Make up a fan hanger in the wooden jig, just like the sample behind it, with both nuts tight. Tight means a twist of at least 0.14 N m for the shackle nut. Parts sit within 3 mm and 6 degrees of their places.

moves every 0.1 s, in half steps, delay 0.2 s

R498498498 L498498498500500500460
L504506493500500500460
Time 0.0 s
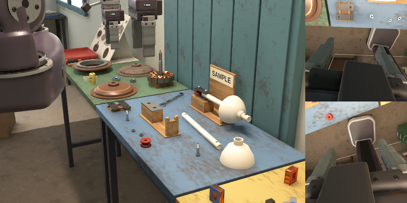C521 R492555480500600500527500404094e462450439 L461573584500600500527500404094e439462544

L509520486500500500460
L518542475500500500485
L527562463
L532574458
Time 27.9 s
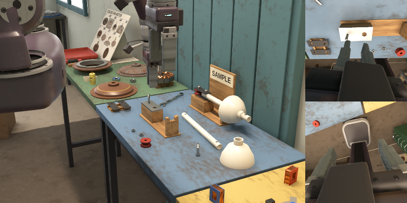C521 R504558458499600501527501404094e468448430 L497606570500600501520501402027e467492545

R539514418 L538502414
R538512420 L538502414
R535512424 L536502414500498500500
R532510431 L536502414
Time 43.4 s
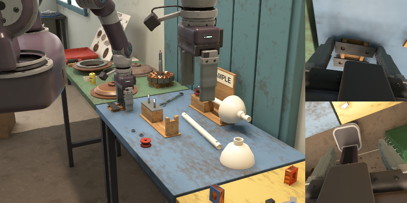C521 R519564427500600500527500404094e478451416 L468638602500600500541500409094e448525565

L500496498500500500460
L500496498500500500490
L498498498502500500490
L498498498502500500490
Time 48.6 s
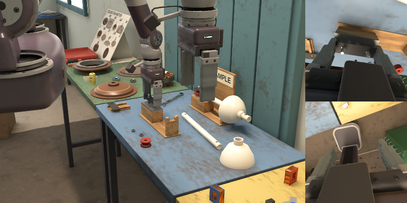C521 R519564427500600500527500404094e478451416 L496623572500600500541500409083e468506547

L498508498
L498506500
L498504500
L498498498
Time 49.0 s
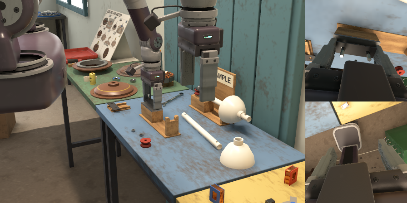C521 R519564427500600500527500404094e478451416 L496625572500600500541500409083e469509547

hold
hold
hold
hold
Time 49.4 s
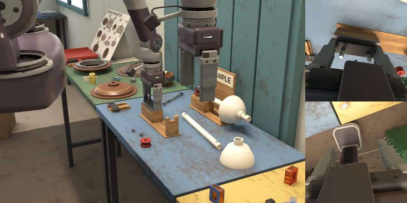C521 R519564427500600500527500404094e478451416 L496626572500600500541500409083e469509547

hold
L498498500500500500514
hold
hold
hold
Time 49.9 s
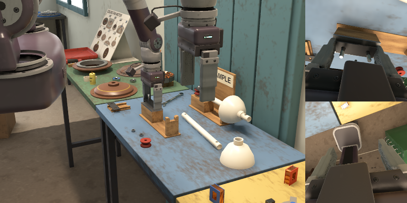C521 R519564427500600500527500404094e478451416 L496626572500600500541500409094e469509547

hold
hold
L498486498
L498472498
L500454500
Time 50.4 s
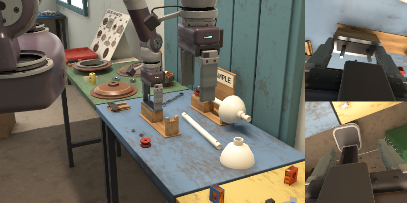C521 R519564427500600500527500404094e478451416 L496625572500600500541500409094e469509547

L499442496
L495430485
L493428468
L492450443
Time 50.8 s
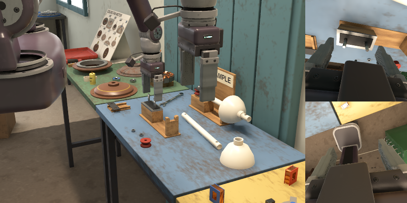C521 R519564427500600500527500404094e478451416 L496617572500600500541500409094e468501547

L491478422
L490498410
L490504408
L490508408
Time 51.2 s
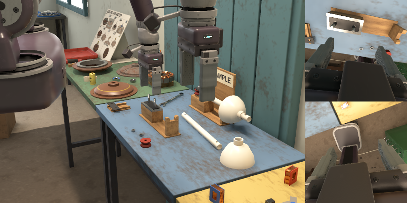C521 R519564427500600500527500404094e478451416 L495607562500600500541500409094e467489540

L488512407
L490520410
L489528411
L491540420
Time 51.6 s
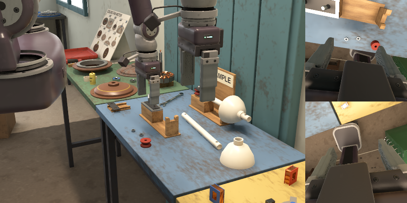C521 R519564427500600500527500404094e478451416 L492610540500600500541500409094e471486530

L493552429
L495556441
L496552454
L497538469
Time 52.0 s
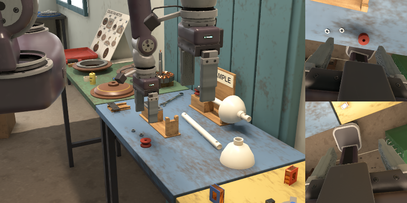C521 R519564427500600500527500404094e478451416 L491617526500600500541500409094e476492520

L496526481
L498512491
hold
hold
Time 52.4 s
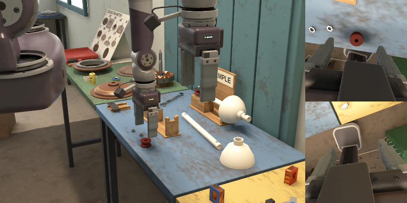C521 R519564427500600500527500404094e478451416 L491627518500600500541500409094e480500516

L500498500
L500500500500500500460
L498506500500500500460
Re502500502 L497516497500500500466e495518497
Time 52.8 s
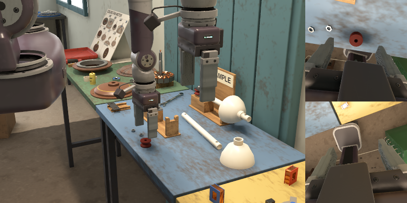C521 R519564427500600500527500404094e478451416 L491627518500600500541500409094e480500515

Re502498500 L498526498e491530496
Re504500501 L498532498e493534496
Re502498500 L497532497e495536497
Re502500502 L496532499e497534497
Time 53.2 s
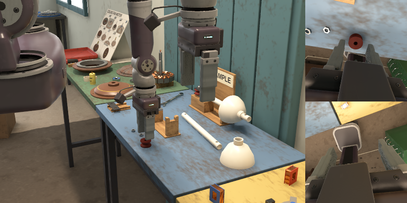C521 R519564427500600500527500404094e479451416 L491631518500600500541500409048e479504515

L498526500
L500520500
L498510500
hold
